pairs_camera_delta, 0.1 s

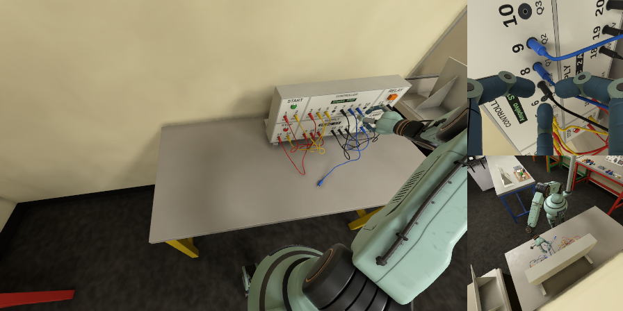R 576 -176 788, -30 -45 84, -54 81 24, 24, tips 0 -20 132, 17 10 132, -17 10 133. Base. Head -9 54. Camera 762, 0 -58 -81

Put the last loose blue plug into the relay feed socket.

position x=+2 y=+23 z=-22 rotation rx=-6.1 ry=+2.0 rz=+14.5 grip=+1 thumb thumb_x=+0 thumb_y=+1 thumb_z=+0 index index_x=+0 index_y=+0 index_z=+0 middle middle_x=-1 middle_y=+0 middle_z=+0 | base forward=+0 left=+0 turn_left=+0.0 | head pan=+0.2 tilt=+0.0
